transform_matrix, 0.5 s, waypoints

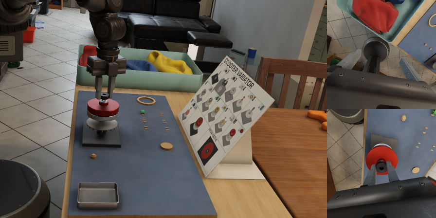R 286 -563 161, -1 0 -100, 100 4 -1, 29. L 386 -28 324, 0 0 -100, 0 -100 0, 110. Base. Camera -190 -1580 623, 52 75 -40, 85 -52 13
right matrix: -0.043 0.999 -0.008 0.286 0.999 0.043 0.003 -0.563 0.003 -0.008 -1.000 0.161; gripper: 0.029
left matrix: 1.000 0.000 -0.002 0.386 0.000 -1.000 0.002 -0.028 -0.002 -0.002 -1.000 0.324; gripper: 0.110
base: 0.000 0.000 0.000

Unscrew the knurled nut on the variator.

right matrix: -0.043 0.999 -0.009 0.286 0.999 0.043 0.003 -0.563 0.003 -0.009 -1.000 0.160; gripper: 0.045
left matrix: 1.000 0.000 -0.001 0.386 0.000 -1.000 0.002 -0.028 -0.001 -0.002 -1.000 0.324
